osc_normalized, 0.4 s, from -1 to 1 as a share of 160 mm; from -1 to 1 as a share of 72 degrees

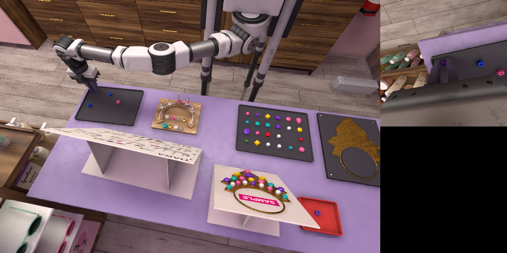R 467 -638 19, 0 0 -100, -5 100 0, 16. Base. Camera 975 -77 714, -48 -10 -87, -19 98 -1

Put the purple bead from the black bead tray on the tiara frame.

[0.007, 0.011, 0.105, 0.000, 0.000, 0.007, 0.84, 0.000, 0.000, 0.000]
